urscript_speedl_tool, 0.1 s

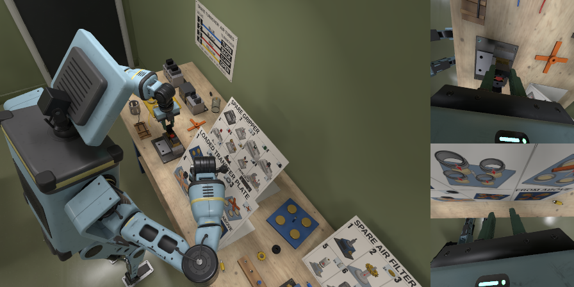R 14 999 520, 0 100 0, 68 0 -74, 31. L -162 1047 919, 0 100 1, 86 -1 51, 29. Base. Camera 1170, 5 79 62, 100 -6 0

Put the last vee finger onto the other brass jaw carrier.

speedl(in_tool([0.000, 0.000, 0.000, 0.00, 0.00, 0.00]), a=5) # right
rq_move(183) # right
speedl(in_tool([0.002, -0.001, 0.013, 0.00, 0.00, 0.00]), a=5) # left
rq_move(252) # left
set_base([0.000, 0.000, 0.00])
